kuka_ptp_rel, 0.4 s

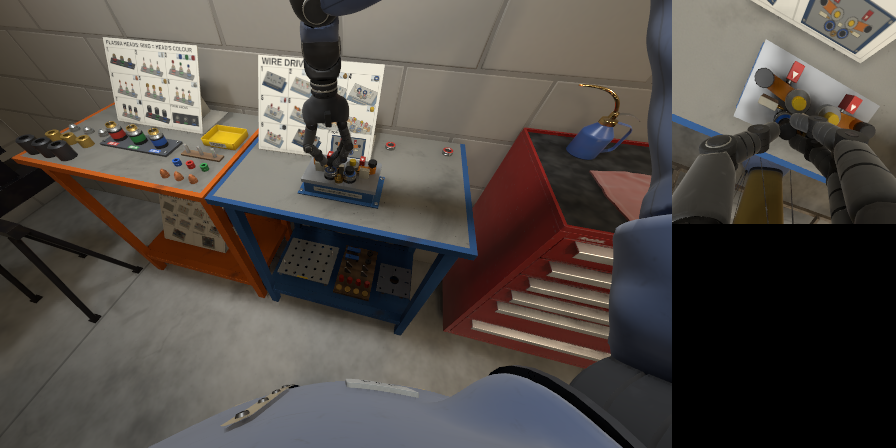R joints 125 19 -119 109 -67 24 -99, 709 -30 122, 2 -3 -100, 8 -100 4, 11, tips 0 -16 176, 15 17 178, -15 18 178. Torso joints 605. Base. Camera 133 -9 535, 63 -4 -77, -7 -100 0

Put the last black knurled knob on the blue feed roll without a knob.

PTP_REL {A1 -0.16, A2 0.21, A3 0.08, A4 0.14, A5 0.25, A6 -0.09, A7 0.05}
GRIP(0.0)
